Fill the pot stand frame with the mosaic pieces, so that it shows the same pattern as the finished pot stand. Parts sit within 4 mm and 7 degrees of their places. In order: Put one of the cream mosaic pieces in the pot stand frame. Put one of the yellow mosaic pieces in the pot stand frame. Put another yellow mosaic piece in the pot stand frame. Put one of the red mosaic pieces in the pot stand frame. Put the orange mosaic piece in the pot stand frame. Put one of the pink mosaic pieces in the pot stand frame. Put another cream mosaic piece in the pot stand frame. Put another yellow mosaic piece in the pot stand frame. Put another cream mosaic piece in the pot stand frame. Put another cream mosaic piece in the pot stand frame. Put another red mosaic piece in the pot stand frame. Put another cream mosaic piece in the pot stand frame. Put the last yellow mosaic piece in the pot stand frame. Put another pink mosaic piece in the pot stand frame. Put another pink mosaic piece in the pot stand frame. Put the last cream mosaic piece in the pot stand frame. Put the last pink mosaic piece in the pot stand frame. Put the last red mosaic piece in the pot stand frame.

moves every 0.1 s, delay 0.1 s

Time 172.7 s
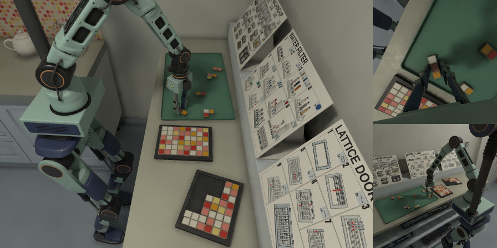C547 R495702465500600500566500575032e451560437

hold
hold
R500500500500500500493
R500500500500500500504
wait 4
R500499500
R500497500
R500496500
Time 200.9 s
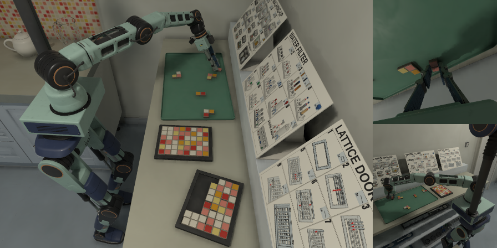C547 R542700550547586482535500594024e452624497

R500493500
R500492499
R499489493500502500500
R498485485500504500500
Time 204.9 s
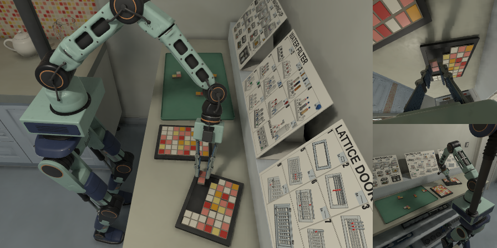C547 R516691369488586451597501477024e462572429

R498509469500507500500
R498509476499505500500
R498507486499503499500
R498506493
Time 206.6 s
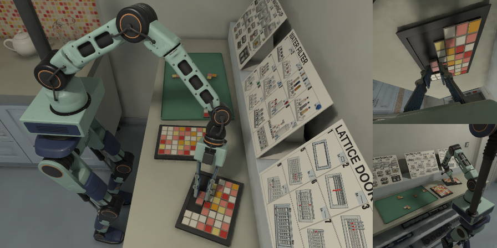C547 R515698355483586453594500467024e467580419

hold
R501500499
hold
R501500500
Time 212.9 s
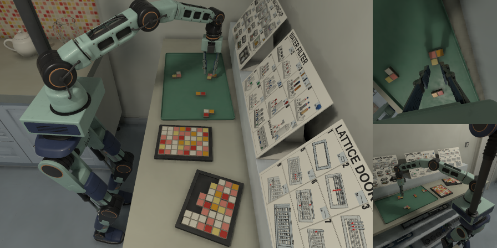C547 R532694527499600499598501480032e463601478

hold
hold
hold
R500503499
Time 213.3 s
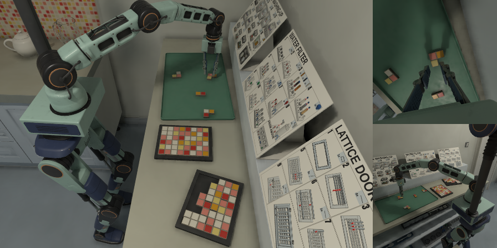C547 R532694528499600500598501480032e463602478

R500507499
R500510500
R500511500
R500511501
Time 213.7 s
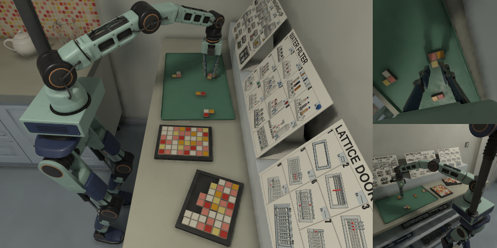C547 R532698527499600500598501480032e463604479

R499510501
R500507501
R500504500
R500502500
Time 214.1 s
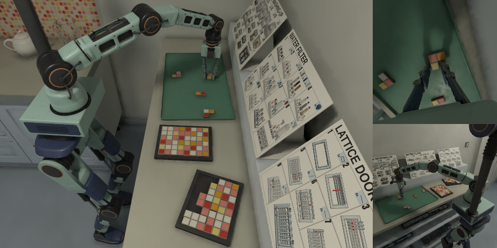C547 R532701528499600500598501480032e464605479

hold
hold
hold
R500500500500500499485
hold
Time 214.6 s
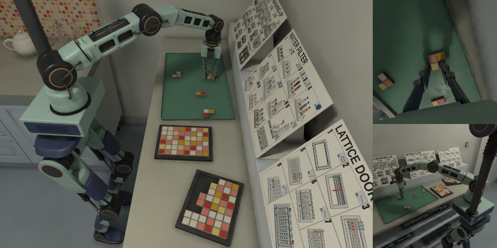C547 R532702528499600500598501480032e464605479

hold
hold
hold
R500500500500500501493
R500500500500500500504
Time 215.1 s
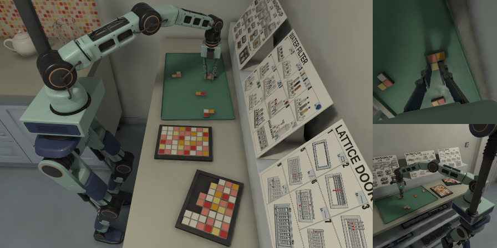C547 R532702528500600500598500480024e464605479

hold
hold
hold
hold
R500498500
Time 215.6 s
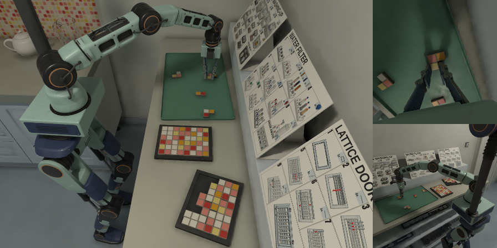C547 R532702528500600500598500480024e463605479

R500497500
R501495500
R501495500
R501494500
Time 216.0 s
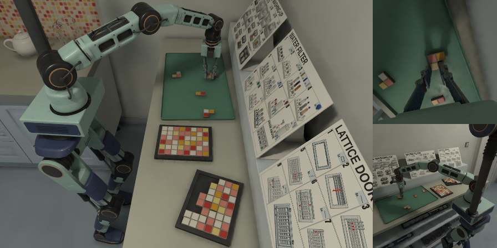C547 R532700528500600500598500480024e463604479

R500492498500499500500
R498489491500498500500
R497486482500496501500
R496486471500494501500e500467478
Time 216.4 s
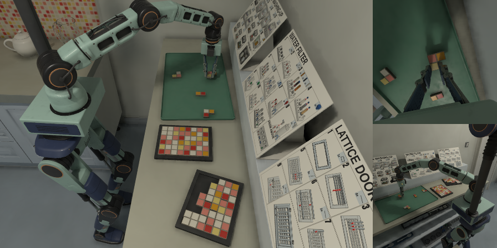C547 R531695524500600500599500484024e463598476

R494488461500492500500
R493490455500491500500
R493492454500490501500
R494494452500489501500
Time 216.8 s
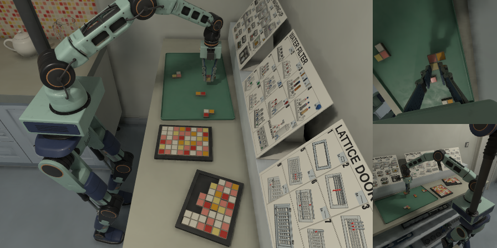C547 R529691506500600500600500497024e461581464

R495496452500489501500
R496497453499490501500
R497497455499490500500
R498497454500489500500
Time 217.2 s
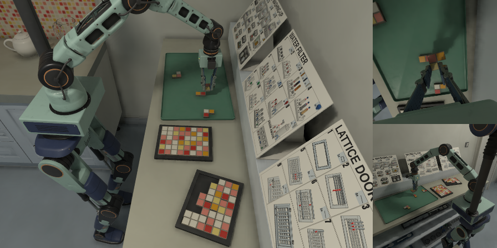C547 R527690488500600500599500511024e460574455

R497496453500489501500e496489470
R495497452499490501500
R493497452499490500500
R494497452500490500500
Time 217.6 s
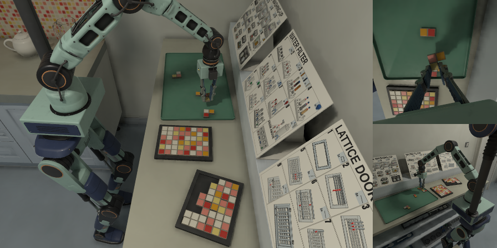C547 R524688464500600500596500529024e457567440

R495498452500490501500
R495498453500489501500
R494498452499489500500
R493499450499490500500e493494471
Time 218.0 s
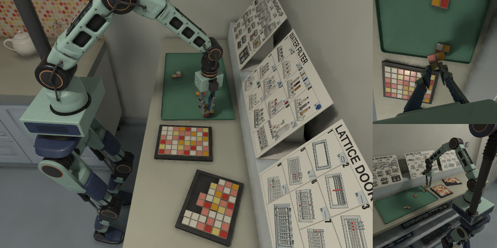C547 R522687446500600500590500543024e455564431

R494500451500490500500
R496501452500490500500
R497502452500489501500
R497501453500489501500
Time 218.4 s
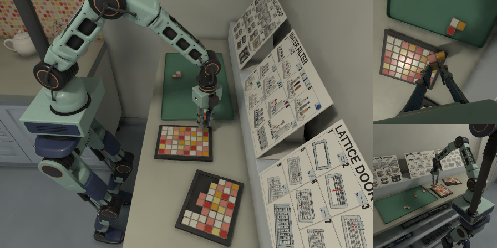C547 R520688422500600500581500558024e452562416

R496500452499490500500
R495500452499490500500
R495501454500490500500
R496503452500490500500
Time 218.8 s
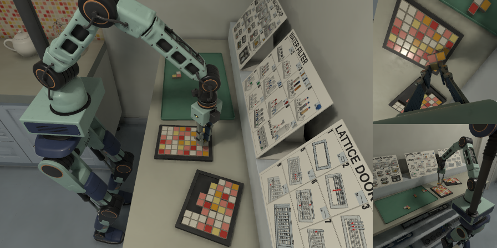C547 R518688404499600499572501569024e450563408

R496502452500489500500
R497502453499489500500e494508473
R498503453499490500500
R496503452500490500500
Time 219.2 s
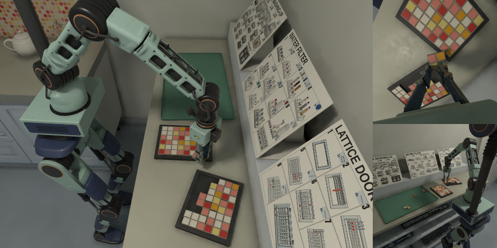C547 R516689380500600499559501581024e447567394

R494504450500489500500
R494505449499489499500
R495506453499490499500
R495507457500491500500
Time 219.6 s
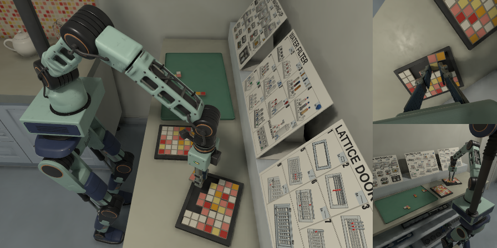C547 R514691359500600499545501589024e444572383

R495508462500492500500
R495509469499493500500
R496509477499495500500
R498508485499497500500
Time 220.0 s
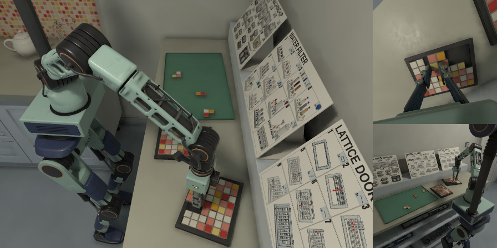C547 R512695346500600500536501593024e444577377

R499507492
R500504497
R500501500500499500500
hold
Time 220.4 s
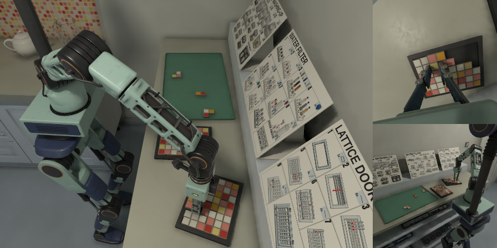C547 R511697343500600499534501594024e444580375

hold
R501500499
hold
R502501499
R502502500
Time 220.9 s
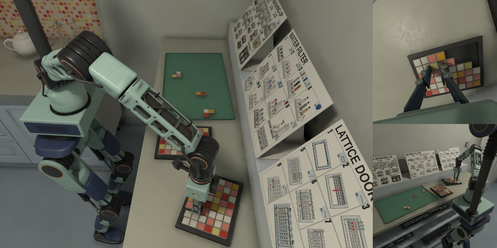C547 R511697343500600499534501594024e444580375

R500503500
hold
R500502500
hold
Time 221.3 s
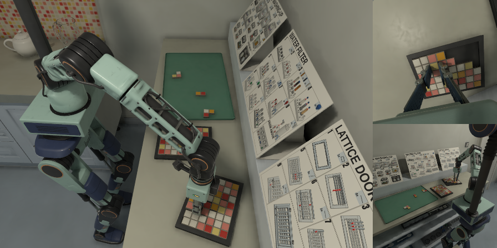C547 R512698343500600499533501594024e445581374

hold
R501500499
hold
R501501499
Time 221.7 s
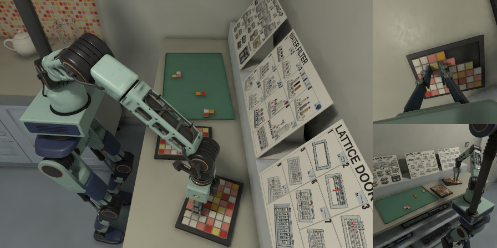C547 R512699343500600499533501594024e445582374

hold
hold
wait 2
R500501500
R501501501
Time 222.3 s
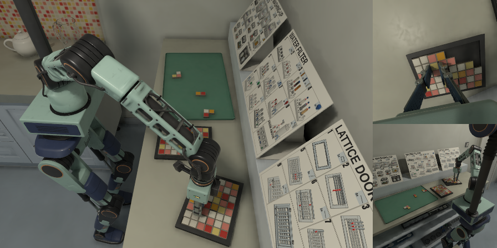C547 R512699342500600499533501594024e445582374

hold
R500500501
hold
hold
hold
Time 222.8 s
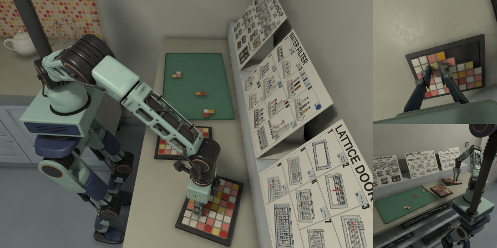C547 R512699343500600499533501594024e445582374

R500500500500500500514
R500500500500500500506
hold
hold
hold
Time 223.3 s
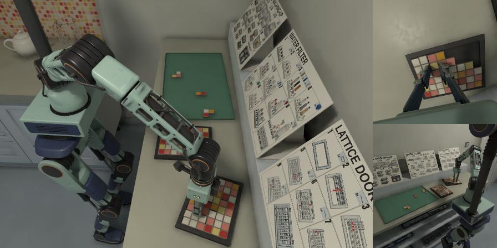C547 R512699343500600499533501594030e445582374

hold
R500499500
R500497499
R500495499
R500494500
R500493501
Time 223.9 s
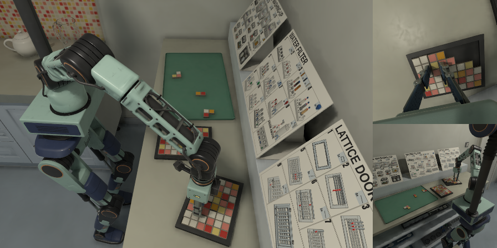C547 R512698343500600499534501594030e445581375

R500493502
R501489508
R502486516500499500500
R503485527500498500500e496486510
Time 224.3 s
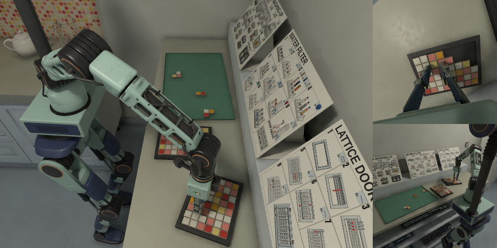C547 R513694344500600499534501594030e444579376

R505488535500497500504
R507491542501497500500
R508493546501497500500
R508495548500497500497
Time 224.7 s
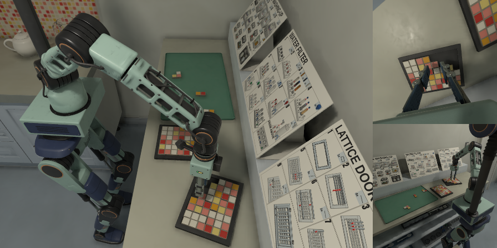C547 R515689361500600499529500596034e444571384

R508495550500497501500
R508496550500497501500
R508496548501497500500
R508497547501497500500
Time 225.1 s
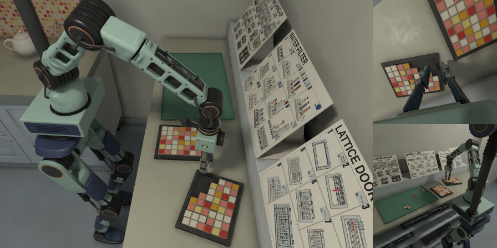C547 R518687380500600499525501597031e446568392

R508498546500497500500
R507500548500497500500e508498516
R507501549501497500505
R507501548501497500500
